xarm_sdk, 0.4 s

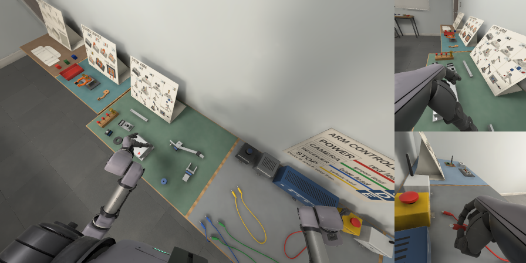R 243 -630 871, 23 -30 -93, -84 -55 -2, 0, tips 15 36 107, 22 55 109, 5 45 63, -12 43 56, -28 40 50. L 367 368 992, 54 -29 -79, -28 -95 15, 96, tips 15 12 123, 26 -105 124, 5 -106 125, -16 -106 122, -40 -102 103. Base. Head 17 66. Camera 217 17 1655, 39 12 -91, 29 -96 0
right.set_servo_cartesian([243.3, -630.3, 870.6, -178.5, -22.1, -57.2])
right.set_gripper_position(0)
right.move_thumb(14.6, 36.0, 107.4)
right.move_index(21.6, 54.7, 109.1)
right.move_middle(5.0, 45.2, 63.0)
right.move_ring(-11.8, 43.4, 55.9)
right.move_little(-27.7, 39.9, 50.4)
left.set_servo_cartesian([366.8, 368.2, 992.4, 169.4, -36.3, -10.4])
left.set_gripper_position(850)
left.move_thumb(15.0, 12.0, 123.1)
left.move_index(25.9, -105.4, 124.4)
left.move_middle(5.0, -106.2, 125.3)
left.move_ring(-16.1, -106.3, 121.7)
left.move_little(-39.7, -102.0, 103.2)
base.move(0.0, 0.0, 0.0)
head.move(17.1, 65.6)

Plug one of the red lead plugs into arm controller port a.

right.set_servo_cartesian([273.9, -519.5, 870.3, -176.3, -34.4, -52.7])
right.move_thumb(20.6, 59.1, 93.4)
right.move_index(19.5, 33.6, 92.1)
right.move_middle(5.0, 44.4, 63.0)
right.move_ring(-11.7, 43.0, 55.9)
right.move_little(-27.5, 40.0, 50.3)
left.set_servo_cartesian([367.4, 369.8, 993.1, 169.5, -36.3, -10.5])
left.move_thumb(15.0, 11.9, 123.1)
base.move(-0.1, 0.1, 0.0)
